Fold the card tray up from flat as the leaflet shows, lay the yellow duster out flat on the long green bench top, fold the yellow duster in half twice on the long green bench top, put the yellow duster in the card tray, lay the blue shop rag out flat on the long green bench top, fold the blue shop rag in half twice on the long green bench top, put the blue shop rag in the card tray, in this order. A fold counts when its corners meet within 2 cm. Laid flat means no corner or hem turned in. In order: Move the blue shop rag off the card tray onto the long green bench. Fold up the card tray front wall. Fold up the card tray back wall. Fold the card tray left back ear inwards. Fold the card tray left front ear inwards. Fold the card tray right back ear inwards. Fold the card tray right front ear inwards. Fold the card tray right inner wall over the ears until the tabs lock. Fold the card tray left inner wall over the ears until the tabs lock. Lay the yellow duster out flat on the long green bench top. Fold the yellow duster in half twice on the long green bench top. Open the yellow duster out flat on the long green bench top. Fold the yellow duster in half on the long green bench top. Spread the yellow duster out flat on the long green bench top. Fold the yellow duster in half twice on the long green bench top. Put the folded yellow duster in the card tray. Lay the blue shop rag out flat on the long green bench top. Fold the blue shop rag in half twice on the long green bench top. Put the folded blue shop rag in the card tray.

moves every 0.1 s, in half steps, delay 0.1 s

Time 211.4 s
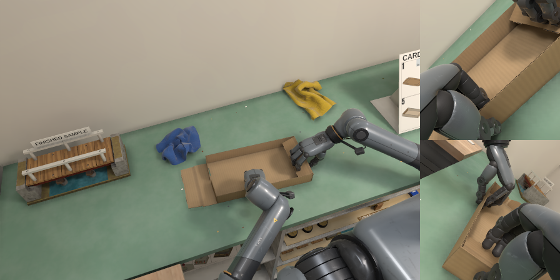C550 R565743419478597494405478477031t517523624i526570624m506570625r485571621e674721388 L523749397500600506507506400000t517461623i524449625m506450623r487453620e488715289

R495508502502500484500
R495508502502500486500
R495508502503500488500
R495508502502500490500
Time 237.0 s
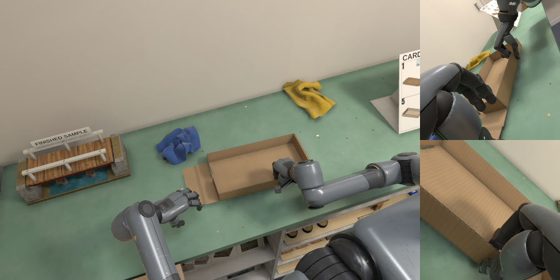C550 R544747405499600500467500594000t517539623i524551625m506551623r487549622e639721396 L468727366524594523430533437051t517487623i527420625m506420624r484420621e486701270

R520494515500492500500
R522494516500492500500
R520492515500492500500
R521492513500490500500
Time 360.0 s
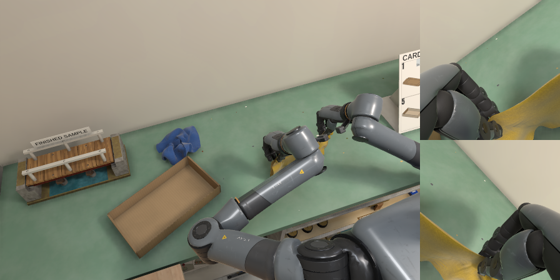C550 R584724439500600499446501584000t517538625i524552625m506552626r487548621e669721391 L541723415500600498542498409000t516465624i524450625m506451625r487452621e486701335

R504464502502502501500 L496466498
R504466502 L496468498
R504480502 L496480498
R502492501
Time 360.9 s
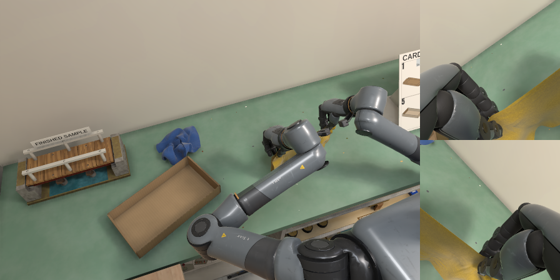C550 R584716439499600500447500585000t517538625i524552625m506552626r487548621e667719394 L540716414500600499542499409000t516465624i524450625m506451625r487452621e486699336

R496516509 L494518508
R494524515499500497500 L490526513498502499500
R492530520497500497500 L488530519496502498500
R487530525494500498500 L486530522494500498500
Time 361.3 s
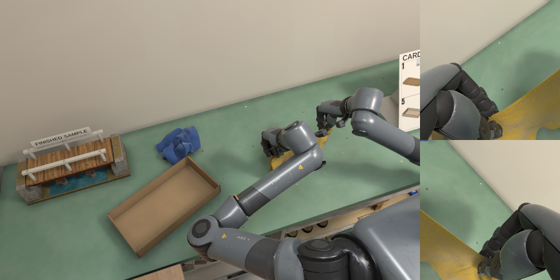C550 R583720441500600499447501585000t517538625i524552625m506552626r487548621e667719394 L539720417501600499541498409000t516465624i524450625m506451625r487452621e486700336

R487528527493500497500 L485528526494500498500e500498504
R488524530493500495500 L483526530493500497500
R485522531493500495500 L483524530491500496500
R485522531493500495500 L483522530492500494500
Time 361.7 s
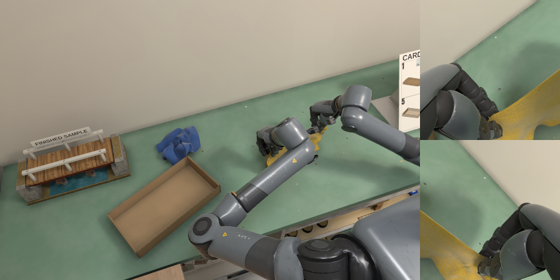C550 R580726446503600494447507585000t517538625i524552625m506552626r487548621e664719396 L536725422503600493542493409000t516465624i524450625m506451625r487452621e486700337

R485524531493500495500 L483524530493500495500
R485524531492500494500 L481524529493500497500
R486524529492500494500 L482526527493500497500
R486526529493500495500 L484526528491500496500
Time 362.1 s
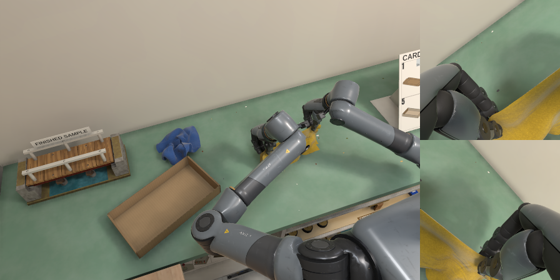C550 R576731453507599487447514584000t517538625i524552625m506552626r487548621e659717399 L533730428506599487541486410000t516465624i524450625m506451625r487452621e488700340

R486528529493500495500 L484528528491500496500
R487528527493500495500 L485528526493500497500
R489528528493500495500 L483528525493500497500
R489526528493500495500 L483528525492500494500
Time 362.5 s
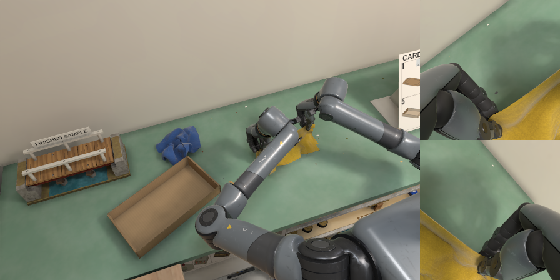C550 R573736458511598482448521583000t517538625i524552625m506552626r487548621e653715402 L530736434509598481541479411000t516465624i524450625m506451625r487452621e491700343

R487528527492500494500 L485528526492500494500
R486528529492500494500 L482526527493500497500
R486526529493500495500 L484526528493500497500
R487524527493500497500 L485524526491500496500
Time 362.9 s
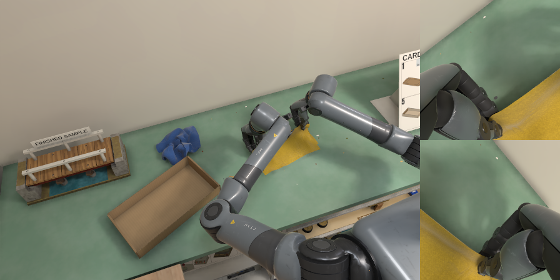C550 R570742464515596476449529581000t517538625i524552625m506552626r487548621e647712405 L527741440512596474540472413000t516465624i524450625m506451625r487452621e494700347

R490520524493500497500 L487522521493500497500
R492516518495500496500 L489514517494500498500
R495512513 L491512511
R499506508 L493506506498500499500
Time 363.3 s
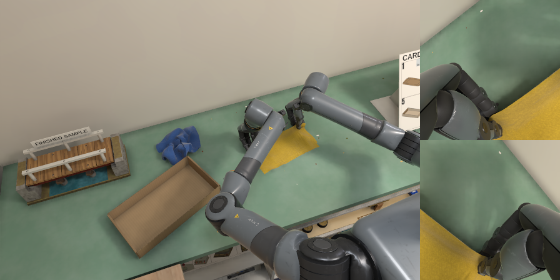C550 R568746468517594471450534580000t517538625i524552625m506552626r487548621e641709407 L524745444514594469539466415000t516465624i524450625m506451625r487452621e497699352

R501502503500500500500
hold
hold
R501498503506500502500t502519493 L497500501506500502500i499511496m500506497
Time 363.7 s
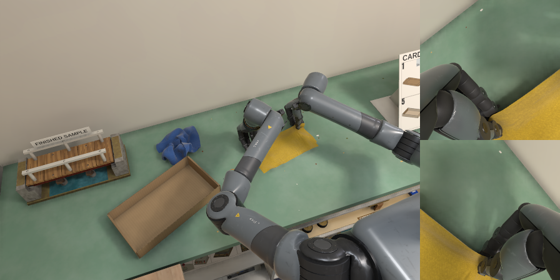C550 R568746468517594471450534580000t517538625i524552625m506552626r487548621e640709407 L524746445515594469539465415000t516465624i524450625m506451625r487452621e498699352

R500498504509500504500t501510495i500497498m500499498r499507501 L497498501509500504500t502489496i500503499m500499499r499493501
R500498504512500507500t500494499i501511501m500513500r499516501 L499498502515500506500t501504499i501485502m500485500r499484501e486500486
R500496504515500511500t500482499i502520500m500520499r498524500 L497498501516500509500t501515499i502478500m500480500r498473502
R500496504517500511500t500479500i502522499m500518499r498518500 L497498501518500510500t501518499i502476500m500477499r498482499
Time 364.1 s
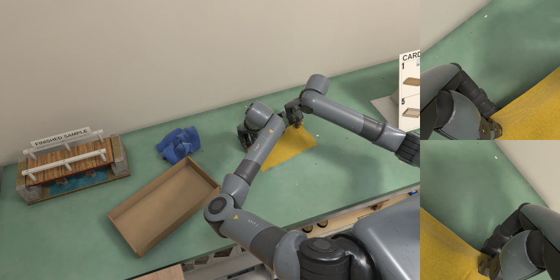C550 R567746470513596477449526582004t517537623i524557625m506559625r487558622e642710406 L523746445511596476540474412004t517465623i524446626m506443625r486442622e496700351

R498496504518500510500i501515499m500513499r499508499 L501496503518500508500t500514500i502484498r499491498
R497496503518500510500t500494500i501506499m500506500r499506499 L500496504518500508500t500506500i501492498m500493499r500496498
R497498501517500511500i500501500 L498498504518500508500i500498499m500498500
R497498501517500511500 L499498502518500510500r500497500
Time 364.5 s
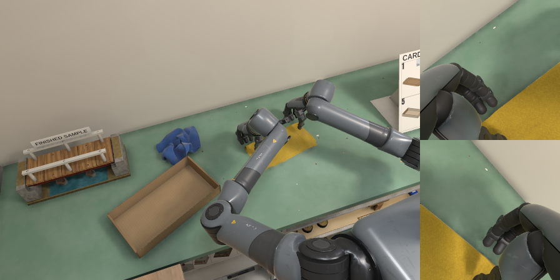C550 R566745471506599490447511584040t517519624i526575625m506575624r485572621e647714404 L523745446505599489541488410040t517482623i526425625m506425624r485427621e494701347

R498496504517500511500 L499498502518500510500
R498498504515500511500e522510490 L497498501517500507500
R499500502514500508500 L499498502515500506500
R497498501512500507500 L499500502513500505500
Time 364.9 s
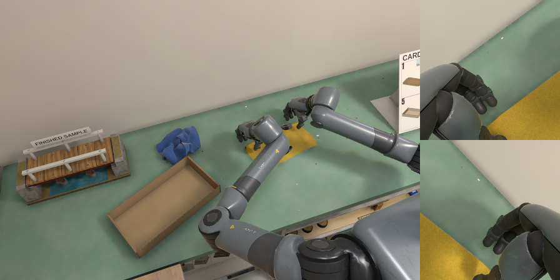C550 R566745472498600502447497585039t517519624i526575625m506575625r485575621e652717401 L522744447499600502542502409040t517482623i526425624m506425624r485425621e492703343

R499500502508500506500 L499498502509500504500
hold
R500500500
hold
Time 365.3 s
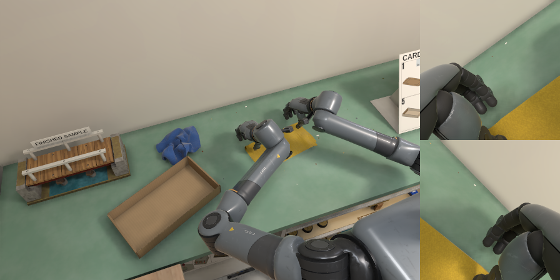C550 R566745472495600507447491584039t517519624i526575625m506575625r485575621e654718399 L522744448497600508542508410040t517482623i526425624m506425624r485425621e492704342

hold
R501502498 L500504500
R501506498 L500506500
R501510498 L501510498
R501512498 L500510500
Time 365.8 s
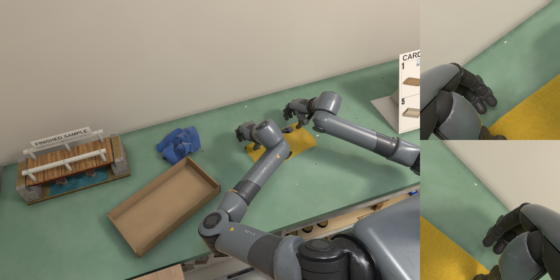C550 R566745472495600507447491584039t517519624i526575625m506575625r485575621e654719399 L522745448497600507542508410040t517482623i526425624m506425624r485425621e492705341

R499510502 L498510504
R497506507 L498508506
R496502509 L494504508
R495500511 L494500510499500502500
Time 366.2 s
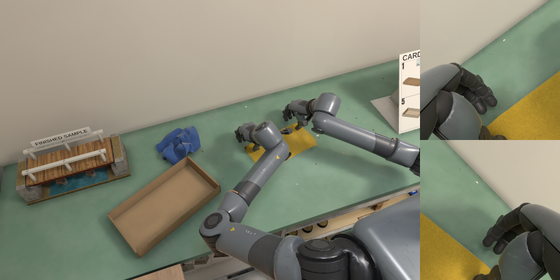C550 R565747473495600507447491584039t517519624i526575625m506575625r485575621e653719399 L522747449497600507542508410040t517482623i526425624m506425624r485425621e493705342

R494498508 L495498511
R494498508 L496500509
R497500507 L497500507
L498498506
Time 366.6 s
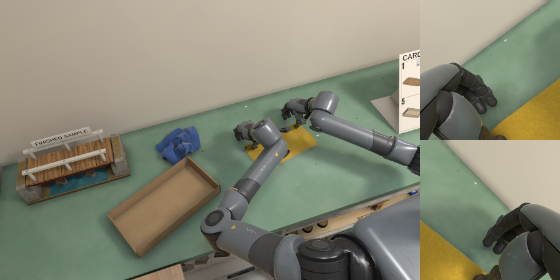C550 R564747475495600507447491584039t517519624i526575625m506575625r485575621e652718400 L521747451496600507542508410040t517482623i526425624m506425624r485425621e494705343

R499500502
hold
hold
hold
R502498494498498499500 L502500496
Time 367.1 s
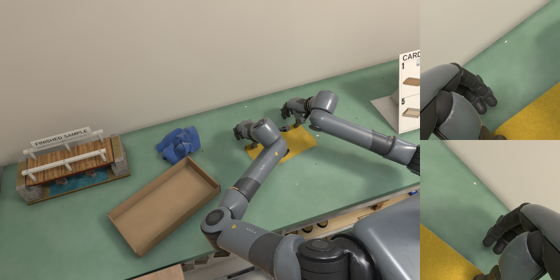C550 R564747476495600507447491584039t517519624i526575625m506575625r485575621e651718400 L520747451496600507542508410040t517482623i526425624m506425624r485425621e494705344

R505498489 L503500493503500499500
R509498484 L505498487
R510500480 L507498483
R510500480 L508502486
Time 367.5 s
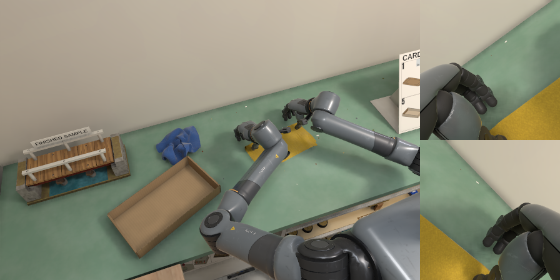C550 R565747473495600506446492584039t517519624i526575625m506575625r485575621e653718399 L521747450496600508542509410040t517482623i526425624m506425624r485425621e493705342

R511504483 L507504488
R507506488 L506504492
R506506492 L502504494
hold
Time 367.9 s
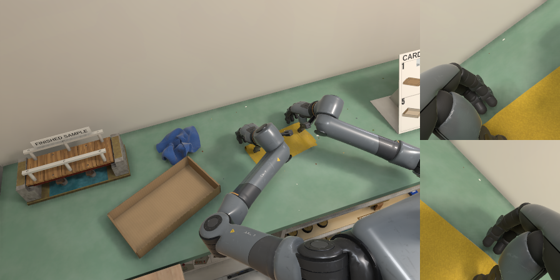C550 R567748470495600507447492584039t517519624i526575625m506575625r485575621e655720397 L522748447496600508542509410040t517482623i526425624m506425624r485425621e493706340

R501500498 L501500498
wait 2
L500502500
R500502500 L500504500
R500506500 L500504500
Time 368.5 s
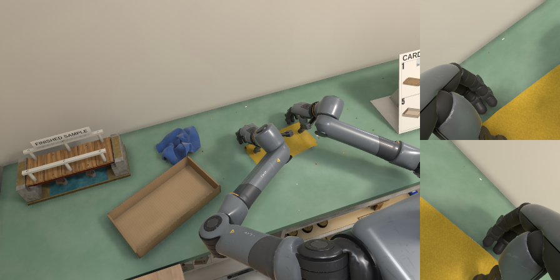C550 R567748469495600506446492584039t517519624i526575625m506575625r485575621e656720397 L522748447496600508542509410040t517482623i526425624m506425624r485425621e493706340

L500504500
hold
R500500500
hold
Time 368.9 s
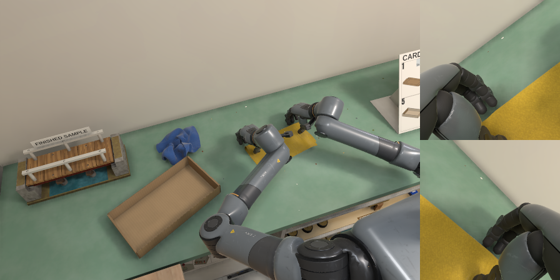C550 R567749469495600506446492584039t517519624i526575625m506575625r485575621e656721396 L522749447496600508542509410040t517482623i526425624m506425624r485425621e493707340

R500502500 L500502500
hold
hold
Lt500499500
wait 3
R497500503 L498500504
R495502507t499500500 L497500507
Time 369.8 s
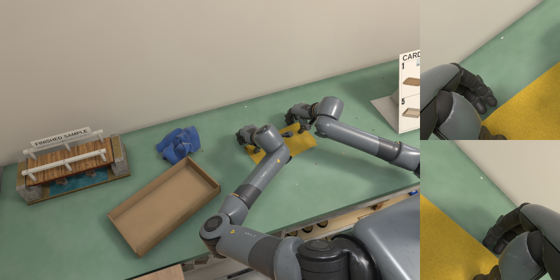C550 R567749469495600506446492584039t517519624i526575625m506575625r485575621e656721396 L522749447496600508542509410040t517481623i526425624m506425624r485425621e493707340

R495502507 L497502507
R497502507 L495500507
R498502506 L495500507
R498502506 L497500507
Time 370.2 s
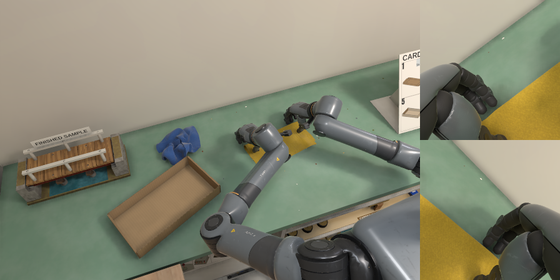C550 R566749471495600506446492584040t516519624i526575625m506575625r485575621e655720397 L522749448496600508542509410040t517481623i526425624m506425624r485425621e493706341

R497502507t501500500 L497500507t500500501
hold
R498502504
hold
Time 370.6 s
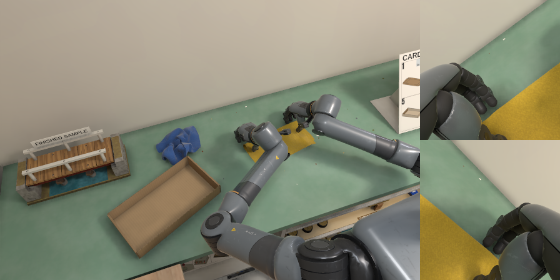C550 R566749472495600506446492584040t517518624i526575625m506575625r485575621e654720398 L521749449496600508542509410040t517481624i526425624m506425624r485425621e494706342

L499502502
hold
R501498498t500501500 L500498500498500499500
R502492496499500497500 L502492496496500498500t500500499
R504484491497500497500 L506484492494500498500
